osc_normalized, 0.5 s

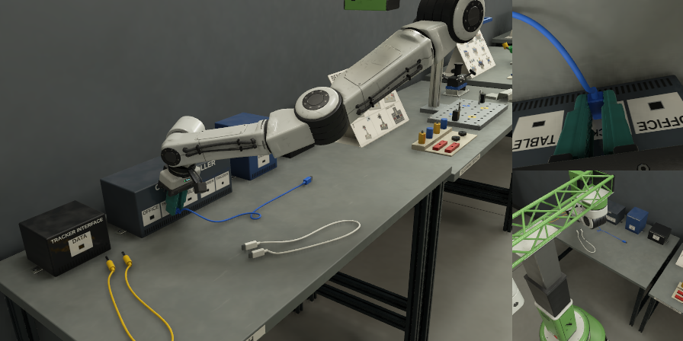R 844 410 55, 35 0 -94, -1 100 0, 15. Base. Camera -104 1139 629, 62 -69 -38, -75 -65 -5

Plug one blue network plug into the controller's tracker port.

[-0.003, -0.004, -0.004, 0.000, 0.000, 0.000, 0.43, 0.000, 0.000, 0.000]
